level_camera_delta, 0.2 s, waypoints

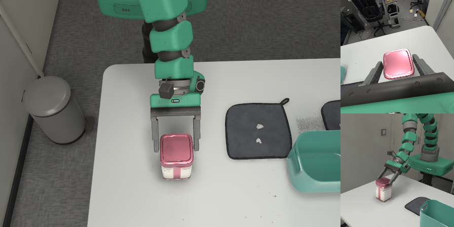R 5 658 299, 2 62 -79, -100 0 -3, 81. Camera 777, -1 86 51, 100 1 0

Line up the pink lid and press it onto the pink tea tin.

R500501499501500500529
